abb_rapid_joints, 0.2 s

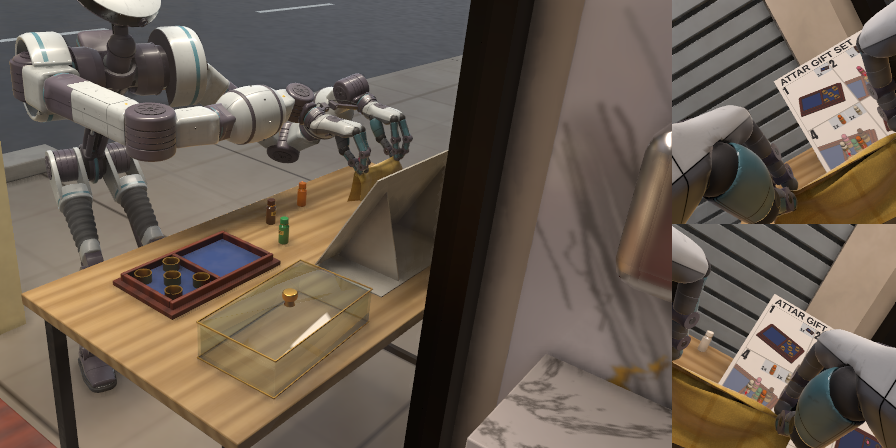R joints 123 -12 -90 91 20 -85 91, 688 452 135, 46 20 -87, 84 22 49, 0, tips 19 52 151, 26 67 154, 6 65 153. L joints 29 49 38 122 46 -66 17, 647 610 134, 50 5 -86, -84 -22 -50, 0, tips 21 -48 153, 31 -64 155, 6 -60 152. Torso joints 280. Camera 2057 -652 803, -72 54 -43, 57 82 7
T_ROB_R: MoveAbsJ [123.0,-12.1,-89.7,90.7,20.3,-85.3,91.0], vmax, fine, tool0;
T_ROB_R: g_MoveTo 0.0;
T_ROB_R: Set_thumb [18.8,51.9,151.2];
T_ROB_R: Set_index [25.8,66.5,154.1];
T_ROB_R: Set_middle [5.8,64.8,153.2];
T_ROB_L: MoveAbsJ [28.8,49.1,38.5,122.2,46.4,-65.6,16.9], vmax, fine, tool0;
T_ROB_L: g_MoveTo 0.0;
T_ROB_L: Set_thumb [21.5,-47.7,153.4];
T_ROB_L: Set_index [30.6,-64.5,155.5];
T_ROB_L: Set_middle [5.6,-59.9,152.2];
Set_torso [280.5];

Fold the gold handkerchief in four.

T_ROB_R: MoveAbsJ [123.0,-12.0,-90.1,91.1,20.7,-85.5,91.3], vmax, fine, tool0;
T_ROB_R: Set_thumb [25.2,80.1,137.6];
T_ROB_R: Set_index [29.1,44.6,144.1];
T_ROB_R: Set_middle [6.8,56.6,149.3];
T_ROB_L: MoveAbsJ [28.1,48.6,38.8,122.5,46.5,-65.7,16.7], vmax, fine, tool0;
T_ROB_L: g_MoveTo 0.5;
T_ROB_L: Set_thumb [25.7,-83.9,136.8];
T_ROB_L: Set_index [27.8,-37.4,142.2];
T_ROB_L: Set_middle [6.9,-54.3,148.5];
Set_torso [279.0];
